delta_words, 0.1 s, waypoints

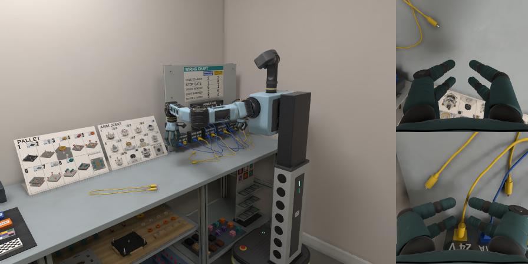R 363 573 2204, -2 100 1, -64 0 -77, 17, tips 19 -16 109, 19 17 109, -19 17 109, -19 -17 109. L -163 466 1541, -1 100 0, -39 0 -92, 24, tips 18 20 131, 19 -20 131, -19 -20 131, -19 20 131. Base. Camera 626, -1 25 97, 100 2 0

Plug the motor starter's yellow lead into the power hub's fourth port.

R right 19 up 38 near 10 cw 1 open 1t500500500i500500500m500500500r500500500 L right 1 up 1 tipaway 0 open 2t500500500i500499500m500500499r500501500 B500500500
